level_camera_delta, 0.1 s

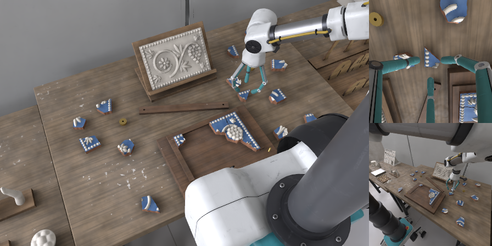R 236 933 773, 0 100 0, -16 0 -99, 49, tips 0 -31 199, 27 16 200, -27 16 200. Base. Camera 997, 0 84 55, 100 0 0

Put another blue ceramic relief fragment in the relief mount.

R500515501500500500498t500501500i499499500m501499500 B500500500
